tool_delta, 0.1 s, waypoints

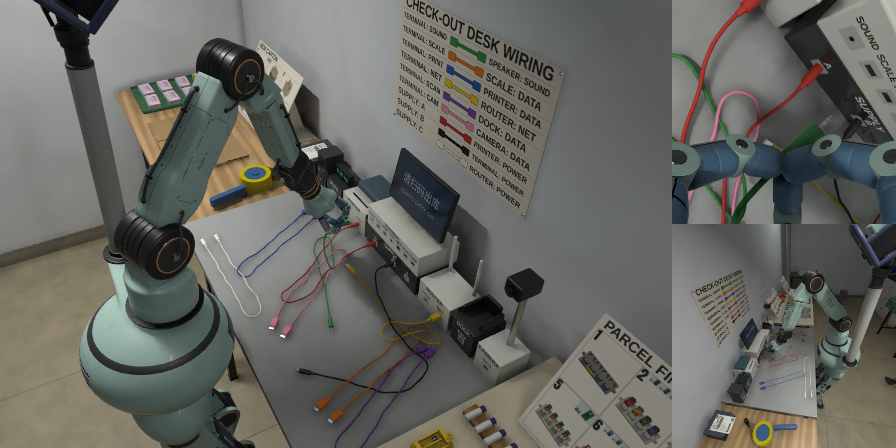R 7 985 1194, 47 87 14, 67 -26 -69, 1, tips 0 -9 134, 7 4 130, -7 7 135. Base. Camera 1112, 0 63 77, 100 0 0

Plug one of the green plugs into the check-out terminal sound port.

R514494522506503490499t500506495i498499498m509492492 B500500500
